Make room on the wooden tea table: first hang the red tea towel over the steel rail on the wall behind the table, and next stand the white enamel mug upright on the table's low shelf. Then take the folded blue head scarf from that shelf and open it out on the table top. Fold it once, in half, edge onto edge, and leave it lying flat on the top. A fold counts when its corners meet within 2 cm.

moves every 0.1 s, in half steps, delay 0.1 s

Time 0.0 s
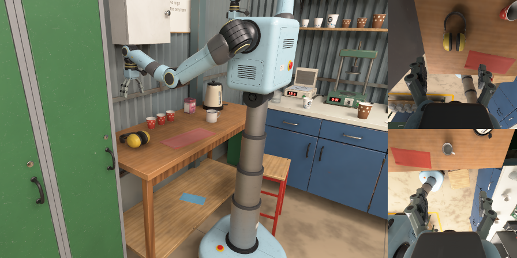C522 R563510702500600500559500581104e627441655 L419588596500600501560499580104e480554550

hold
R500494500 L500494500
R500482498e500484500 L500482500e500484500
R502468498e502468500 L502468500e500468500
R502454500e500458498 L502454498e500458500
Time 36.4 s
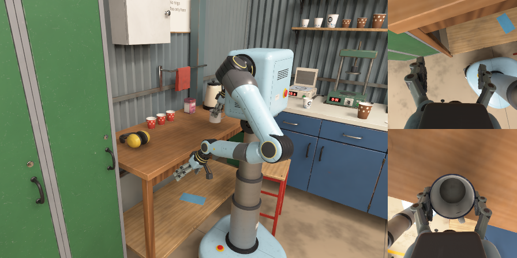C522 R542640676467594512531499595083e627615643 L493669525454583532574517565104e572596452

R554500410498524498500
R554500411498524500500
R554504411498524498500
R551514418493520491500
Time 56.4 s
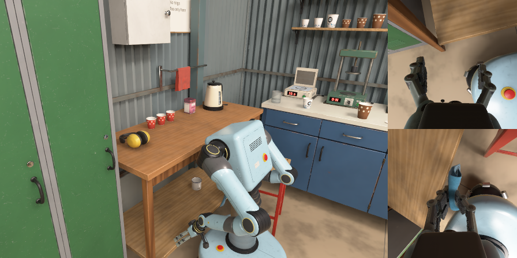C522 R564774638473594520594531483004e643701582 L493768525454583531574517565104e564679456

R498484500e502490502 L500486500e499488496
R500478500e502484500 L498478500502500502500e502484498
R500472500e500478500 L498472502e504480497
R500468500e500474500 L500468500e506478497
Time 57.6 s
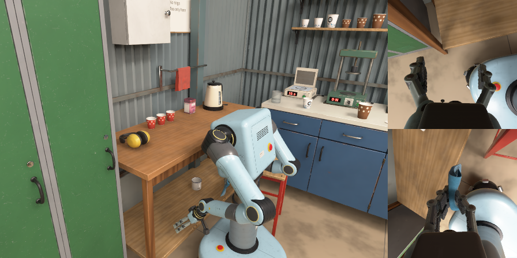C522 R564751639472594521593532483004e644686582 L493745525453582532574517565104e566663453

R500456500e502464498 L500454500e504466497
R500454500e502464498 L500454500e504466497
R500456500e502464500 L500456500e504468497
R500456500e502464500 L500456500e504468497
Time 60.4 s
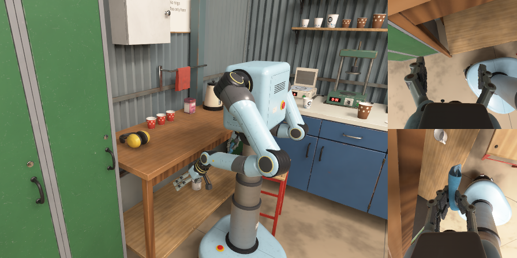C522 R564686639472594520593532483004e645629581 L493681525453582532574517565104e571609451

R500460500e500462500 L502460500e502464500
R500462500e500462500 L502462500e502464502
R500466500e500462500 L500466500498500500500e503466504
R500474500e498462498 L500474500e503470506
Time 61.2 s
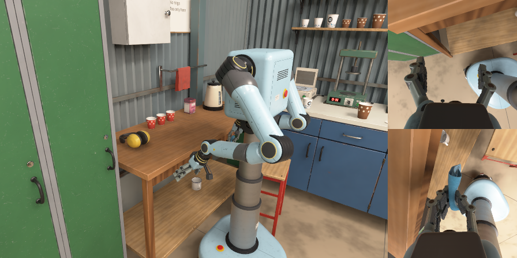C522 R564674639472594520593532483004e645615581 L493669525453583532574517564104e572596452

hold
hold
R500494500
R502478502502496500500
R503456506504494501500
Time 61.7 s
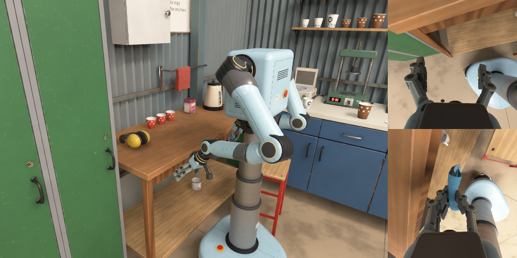C522 R564674639472594520593532483004e645615581 L493669525453583532574517564104e572596452

R501428510509490505500
R500408512509486505500
R499418508496484503500
R499438504482482499500
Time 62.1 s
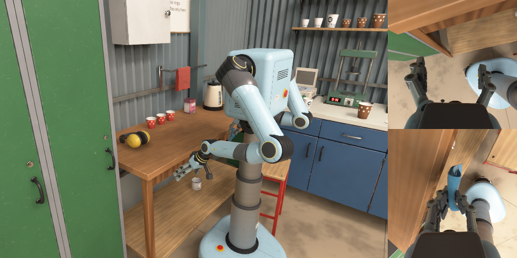C522 R565659640468592523593535492004e650613584 L493669525453582532574517565104e572596452

R500450502473480498500
R500448502473480496500
R491438509478476489500
R481430521486472484500
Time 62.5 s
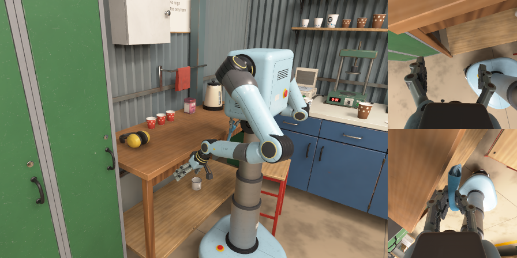C522 R565647641467594505594533499004e658610617 L493669525453582532574517564104e572596452

R474444528500478488500
R474462528511484494500
R473472526516486496500
R471472526518486497500
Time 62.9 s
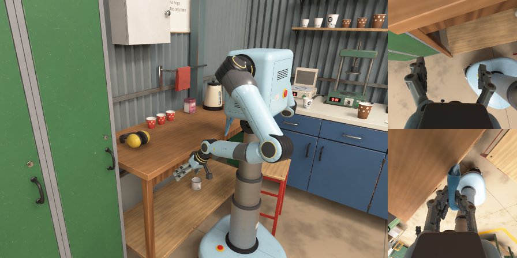C522 R560635646475597498596525514004e645613634 L493669525453583532574517564104e572596452

R469474527518488501500
R469476527519488505500
R469476527519486507500
R467478527519486507500
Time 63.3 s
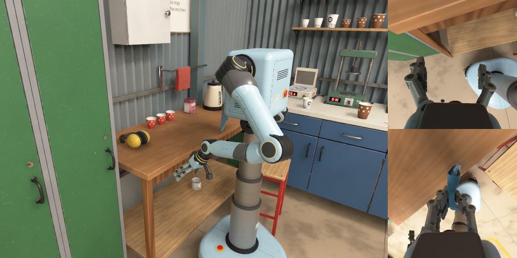C522 R553629652474596508593524527004e631620630 L493669525453583532574517565104e572596452

R462486528521488509500
R458494528523488509500
R458496530525488508500
R454498533523488509500
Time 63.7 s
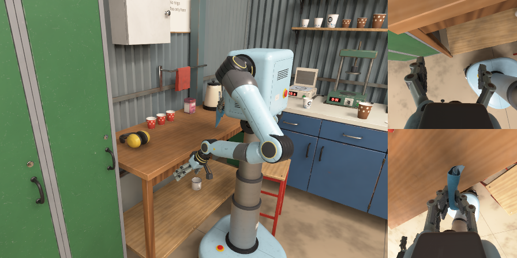C522 R545626658467592519589524540004e622624624 L493669525453583532574517565104e572596452

R437504543516482498500
R419508552508476487500
R409510555503472479500
R411512557503472479500
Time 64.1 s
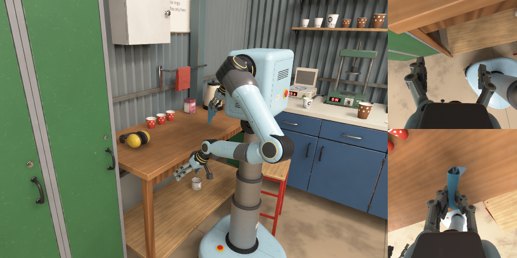C522 R531627667465591524582517554004e605625621 L493669525453582532574517565104e572596452

R417512554501472480500
R421514554499474482500
R430518550497478482500
R442524547495480482500
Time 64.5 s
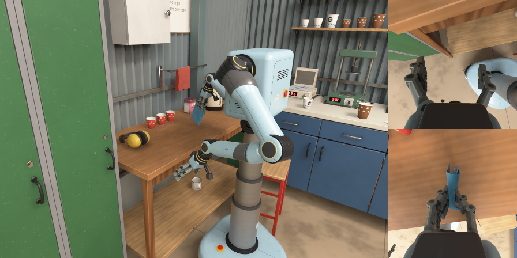C522 R513630678476595517571505571004e581619630 L493669525453582532574517565104e572596452

R454528545496484484500
R464532544494486485500
R486536544494490487500
R508540543495496491500
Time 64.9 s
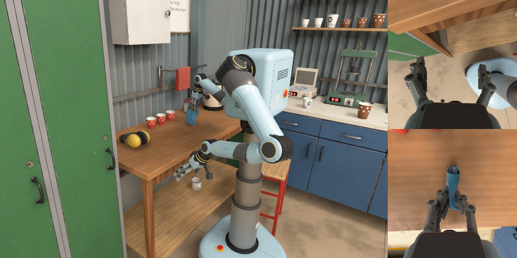C522 R502636688487599510561500579004e569610638 L493669525453582532574517565104e572596452

R524542543495500493500
R530544542495500493500
R532544542495500493500
R530540540495500493500
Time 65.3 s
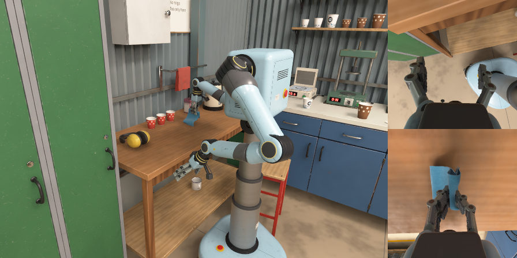C522 R505646697494600505559500581004e570606646 L493669525453582532574517565104e572596452

R528532538495500493500
R525526535497500494500
R522522529497500496500
R517522522
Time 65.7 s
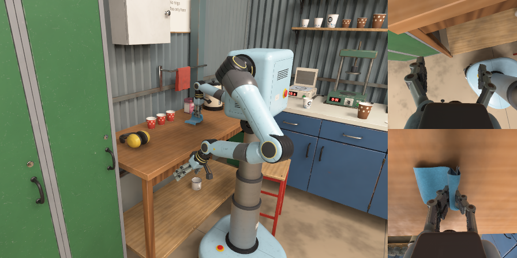C522 R511653706499600501559500581004e571602652 L493669525453582532574517564104e572596452

R507522509
R500520498
R497512494
hold
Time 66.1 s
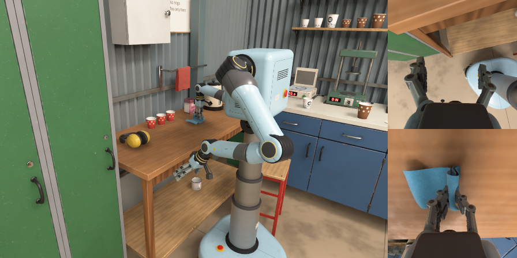C522 R513658708500600500559500581004e571601653 L493669525453583532574517564104e572596452

hold
hold
R500508498500500498500
R498514498502500498500
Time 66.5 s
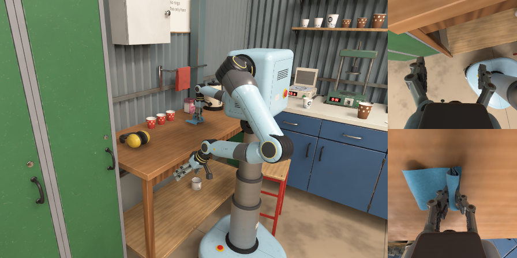C522 R513659708500600500559500581004e571602653 L493669525453583532574517565104e572596452

R498514500
R500514502502500500509
R505512505
R507508509500500500512
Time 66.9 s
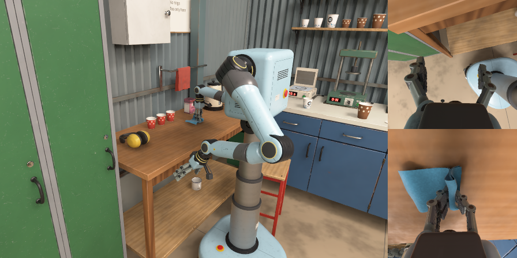C522 R513661708501600501559498581005e571601653 L493669525453582532574517565104e572596452

R510508511
R512508512500500500521
R512508514
R512508514500500498523
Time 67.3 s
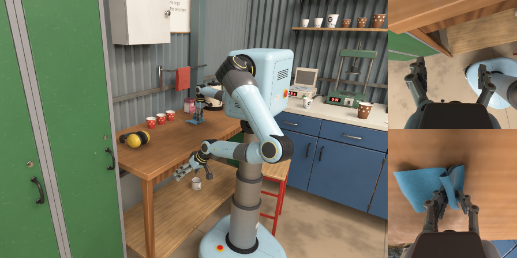C522 R515661710501600501559499581028e571601654 L493669525453582532574517565104e572596452

R512508512
R512508512500500500522
R512510512
R512510512500500500522
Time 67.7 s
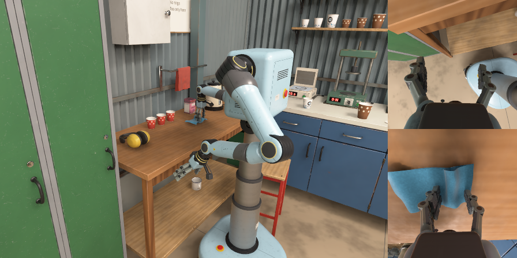C522 R517661713501600501559499581059e572600656 L493669525453582532574517565104e572596452

R510510511
R507508509500500498516
R505494505
R502476502502500500500
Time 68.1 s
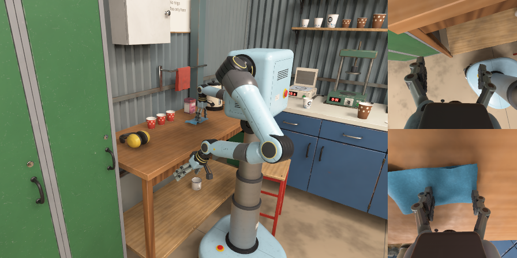C522 R519661715501600500559499581083e573599658 L493669525453582532574517565104e572596452

R502456500
R500446498500504500500
R497452494498514502500
R492460489499522504500
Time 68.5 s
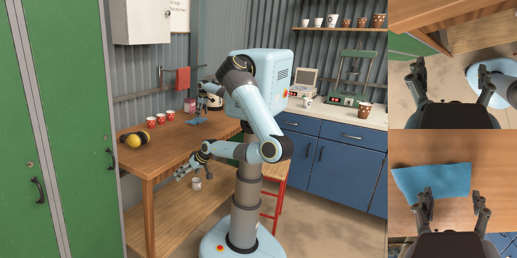C522 R518652715500600501561499579084e574599658 L493669525453582532574517565104e572596452

R492470483499530506503
R489472481499536508504
R491476481499536508500
R491476481499536506503
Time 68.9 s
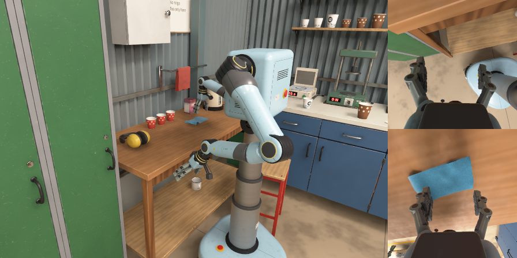C522 R516645712496600502578503562088e576601657 L493669525453583532574517564104e572596452

R489476481497536507500
R487476482497536508500
R489476479499536508500
R491476479499538508504
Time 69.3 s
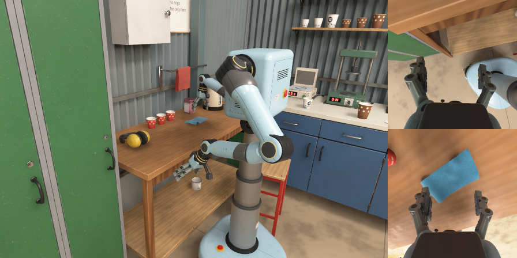C522 R514640708491600503592508538090e577603655 L493669525453583532574517565104e572596452

R489474481499538508500
R489476481497536507500
R489476481497536507500
R490476483499536508504
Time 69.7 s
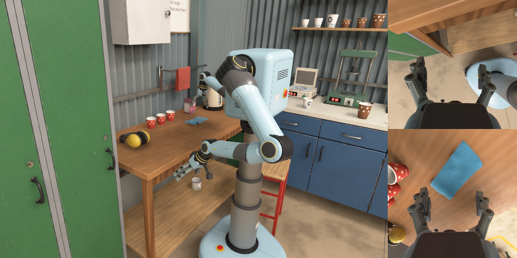C522 R512635703486599505599513511094e577605653 L493669525453583532574517565104e572596452

R490476483499536508500
R491476481499536508500
R489474481499536506500
R489476481499536506504
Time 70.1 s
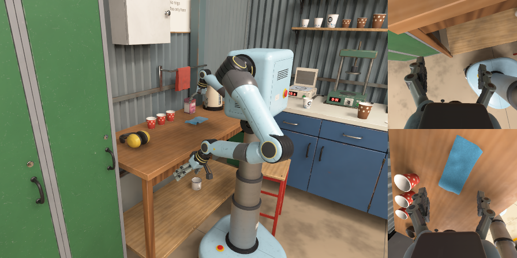C522 R510629700483598510597519483098e577607650 L493669525453583532574517564104e572596452

R492476483499534508500
R494480485499530506500
R495486491499520504500
R495492495498510502500
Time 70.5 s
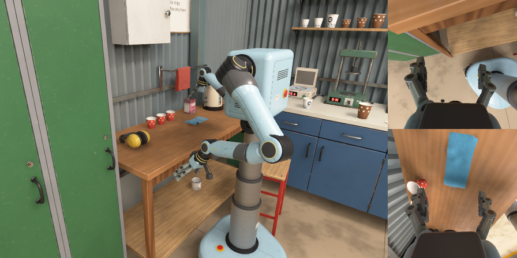C522 R508625696481597514589523460102e575608647 L493669525453583532574517565104e572596452

hold
R500498498500500500500
hold
R500500500
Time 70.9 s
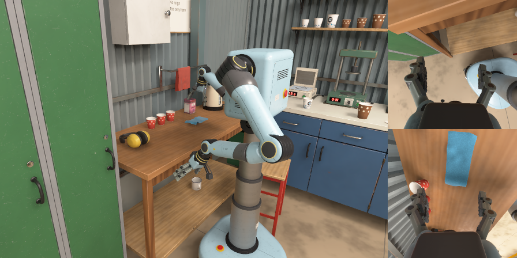C522 R507624696481597514587524457102e574608646 L493669525453583532574517565104e572596452

R500504502
R501514508498502498500
R500528514495504495491
R500550526492508489500
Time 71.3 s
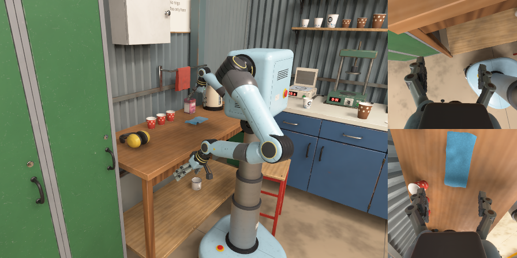C522 R507626697482598513587522456102e574608646 L493669525453582532574517565104e572596452

R499572536488512486470
R498584543486512486500
R500586542488512486460
R501580536490512487500
